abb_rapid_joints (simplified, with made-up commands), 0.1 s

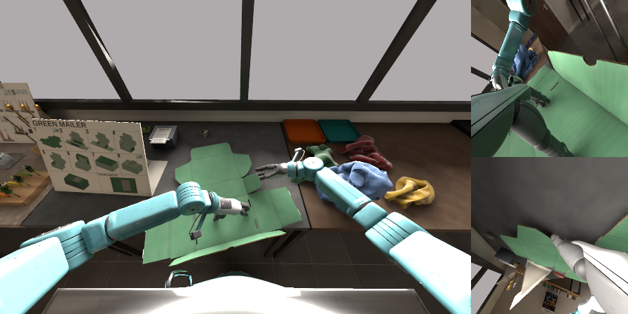R joints 35 27 -43 65 121 -57 100, 522 -69 963, 31 88 35, -14 41 -90, 31, tips 55 104 74, 27 144 97, 5 156 99. L joints 34 31 -68 110 42 -54 -14, 341 17 867, 11 0 -99, -19 98 -2, 96, tips 15 12 123, 21 -104 125, 4 -105 124. Torso joints 399. Base. Head 0 49. Camera 118 0 1453, 66 0 -75, 0 -100 0
T_ROB_R: MoveAbsJ [35.5,27.2,-43.2,64.9,120.8,-57.1,99.7], v10, fine, tool0;
T_ROB_R: g_MoveTo 31.3;
T_ROB_R: Set_thumb [55.3,103.8,74.2];
T_ROB_R: Set_index [27.0,143.8,96.7];
T_ROB_R: Set_middle [5.5,156.3,98.8];
T_ROB_L: MoveAbsJ [34.3,31.1,-68.2,110.2,42.1,-53.8,-14.0], v10, fine, tool0;
T_ROB_L: g_MoveTo 96.0;
T_ROB_L: Set_thumb [15.5,12.2,123.0];
T_ROB_L: Set_index [21.1,-103.9,124.8];
T_ROB_L: Set_middle [4.2,-105.0,124.4];
Set_torso [398.9];
Set_base [0.0,0.0,0.0];
Set_head [0.1,48.7];

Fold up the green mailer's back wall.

T_ROB_R: MoveAbsJ [36.8,25.8,-43.8,63.0,121.0,-59.2,99.5], v80, fine, tool0;
T_ROB_R: g_MoveTo 30.4;
T_ROB_R: Set_thumb [54.9,104.0,74.2];
T_ROB_R: Set_index [27.0,143.9,96.6];
T_ROB_R: Set_middle [3.7,154.1,101.1];
T_ROB_L: MoveAbsJ [34.3,30.4,-68.6,109.0,41.8,-54.3,-14.0], v50, fine, tool0;
T_ROB_L: g_MoveTo 95.8;
T_ROB_L: Set_thumb [15.8,11.6,123.5];
T_ROB_L: Set_index [21.1,-105.4,124.8];
T_ROB_L: Set_middle [4.1,-105.3,124.8];
Set_base [-0.1,0.0,0.0];
Set_head [0.2,48.7];
